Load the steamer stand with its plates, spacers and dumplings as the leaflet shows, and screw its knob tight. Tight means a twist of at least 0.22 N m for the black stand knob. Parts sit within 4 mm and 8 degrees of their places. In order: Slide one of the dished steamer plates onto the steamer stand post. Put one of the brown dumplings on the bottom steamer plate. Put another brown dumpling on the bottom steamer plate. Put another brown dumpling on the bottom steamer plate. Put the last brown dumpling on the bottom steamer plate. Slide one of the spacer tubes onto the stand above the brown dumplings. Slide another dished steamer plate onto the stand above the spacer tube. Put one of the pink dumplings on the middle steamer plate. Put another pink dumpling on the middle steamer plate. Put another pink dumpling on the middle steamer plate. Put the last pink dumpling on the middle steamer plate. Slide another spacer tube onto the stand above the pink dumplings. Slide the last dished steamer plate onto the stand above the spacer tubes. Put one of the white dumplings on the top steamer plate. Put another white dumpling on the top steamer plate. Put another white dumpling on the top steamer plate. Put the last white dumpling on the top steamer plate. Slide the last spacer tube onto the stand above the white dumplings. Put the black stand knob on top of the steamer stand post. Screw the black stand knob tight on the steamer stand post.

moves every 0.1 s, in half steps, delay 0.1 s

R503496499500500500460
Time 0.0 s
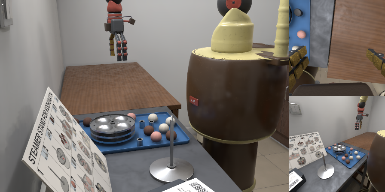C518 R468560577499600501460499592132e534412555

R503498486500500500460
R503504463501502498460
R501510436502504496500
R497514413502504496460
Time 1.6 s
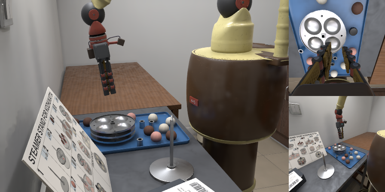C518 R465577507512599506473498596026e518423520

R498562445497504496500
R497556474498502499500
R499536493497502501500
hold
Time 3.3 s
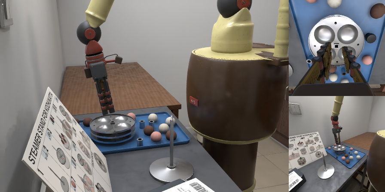C518 R464591498515599505476499597026e510435512

R502542501
R502536501
R502528501
R504520502500500500474
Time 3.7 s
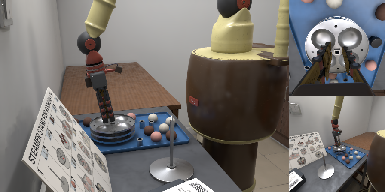C518 R464600497515599505477499597026e506441511

R504510502
R502504501
hold
hold
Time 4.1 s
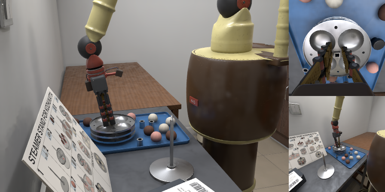C518 R464603497516599505477499597021e504444510

hold
hold
hold
hold
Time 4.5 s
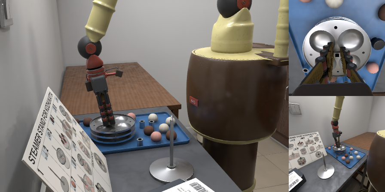C518 R464603497516599505477499597016e504444510

hold
R502496501
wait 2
R504472502
R505448498
R513424487
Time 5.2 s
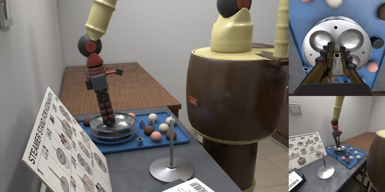C518 R464600497515599505477499597016e505442510

R526414471
R537416454
R548428441
R555438431
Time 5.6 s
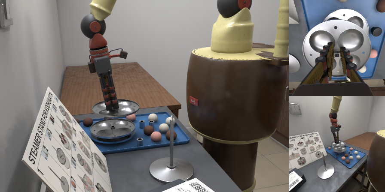C518 R471583490515599505477499597016e515430509

R558444426
R557448423
R556450421
R555450422
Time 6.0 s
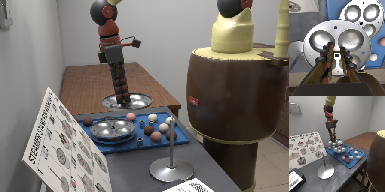C518 R482572474515599505477498597016e527421503

R552454428
R545464442
R533474461
R519484480
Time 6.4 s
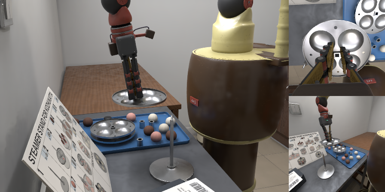C518 R493564460515599505477498597016e537416498

hold
hold
hold
R514496489500504500500
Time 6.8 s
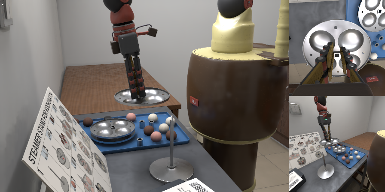C518 R494563458516599505477499597016e538415497

R530496472500508500500
R548496455499510502500
R557496444499512502500
R565498439500514500500
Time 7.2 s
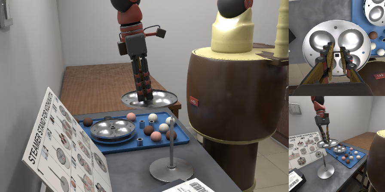C518 R501564451515599504483498599016e541415495

R563498438498516499500
R553500448496514498500
R539502463498510499500
R522510482499506497500
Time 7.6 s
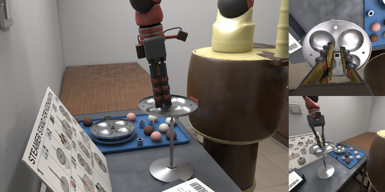C518 R513564438515599503493498600016e547415489

R507518495
R501520503498500499500
R500518504
R500516504
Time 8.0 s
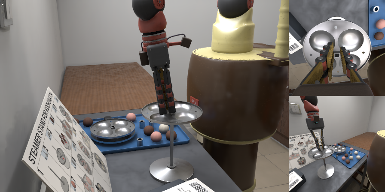C518 R515569437516599502495499600016e546417486

R501516503
R501510503
hold
hold
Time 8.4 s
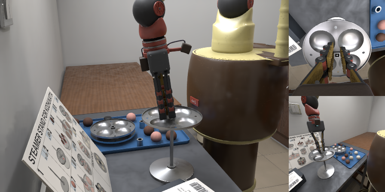C518 R515572437516599502494499600016e545419484

hold
R501516503
R499540502
R501564503
R501574503
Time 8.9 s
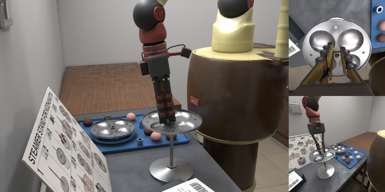C518 R515577437516599502495499600016e543422482

R501578503
R500578504
R501576503
R499572502
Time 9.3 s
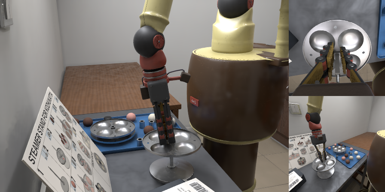C518 R515594437516599503494498600016e537434475

R501554503
R502534501
R503512504
R503500504
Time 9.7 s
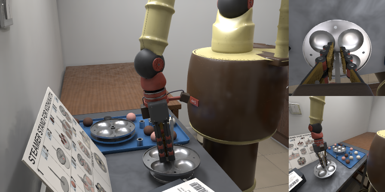C518 R515607437516599502494499600016e533443470

hold
hold
hold
R501498503
R501500503500500500515
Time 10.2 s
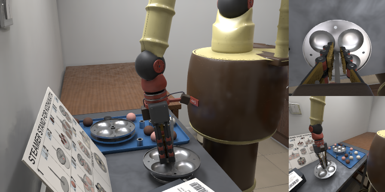C518 R515608437515599502495499600016e533444470

R501500503500500500511
hold
hold
hold
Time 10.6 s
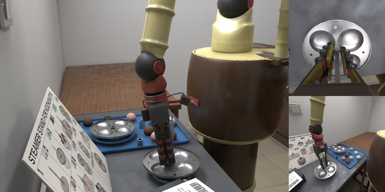C518 R515608437515599502495499600020e533444470

hold
R501492503
R501472503
R503448504500500500527
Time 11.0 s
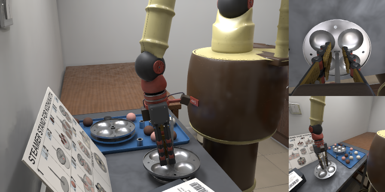C518 R515608437516599502494499600027e533444470

R502418505
R504398506
R499388502
R497388501500502500500
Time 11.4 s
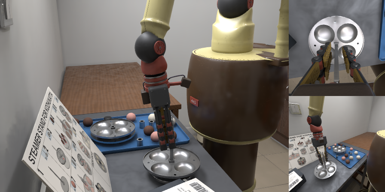C518 R515593437515599502495499600027e538432476

R496392503501504503500
R499398511501506503500
R505424534501508503500
R508452555500508504500
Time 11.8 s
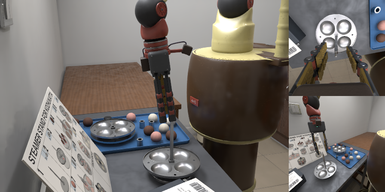C518 R515571438513599501497499600052e547418486

R512488582502508505500
R515510599502510505500
R516530607502512505500
R517538605502510505500
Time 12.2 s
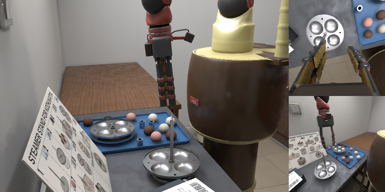C518 R517566454509600500504500600054e551411497

R517548598502510505500e481510515
R519558590503510508500e472518506
R519572581503510508500e461532494
R519580573503510508500
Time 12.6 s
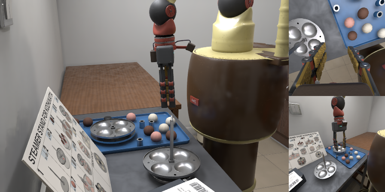C518 R520577474505600500512500599054e548412502

R514586561503510508500
R511588550501510507500
R506578532
R503558517501502503500
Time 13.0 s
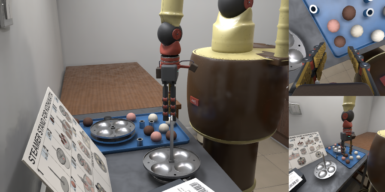C518 R522595487501600501519499598054e538423499

R502530505
R503510504
hold
hold
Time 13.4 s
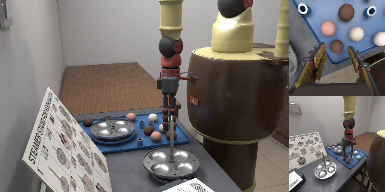C518 R523603489500600501520499598054e532430495

hold
hold
R503518499
R504536497
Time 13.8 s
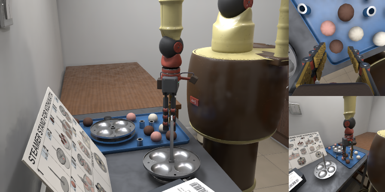C518 R523603489500600501520499598054e532431495

R504542497
R501532498498500499482
R503518504
R502504505e534514526
